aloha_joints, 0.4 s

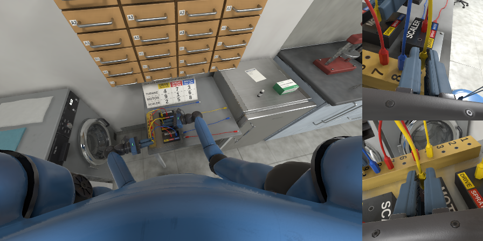R joints -13 13 72 73 -76 89, 500 93 71, 0 95 -31, 100 0 0, 12. L joints 37 -12 97 74 -105 81, 374 177 68, 34 -91 -24, -94 -35 0, 12. Torso joints 624. Base. Camera 97 -3 794, 50 -2 -86, -4 -100 0
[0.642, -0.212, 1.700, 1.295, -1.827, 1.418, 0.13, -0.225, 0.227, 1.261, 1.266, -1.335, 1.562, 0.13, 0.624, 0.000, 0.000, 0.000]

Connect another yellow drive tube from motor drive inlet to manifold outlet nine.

[0.642, -0.213, 1.698, 1.295, -1.827, 1.416, 0.00, -0.230, 0.226, 1.266, 1.255, -1.332, 1.570, 0.00, 0.624, 0.000, 0.000, 0.000]
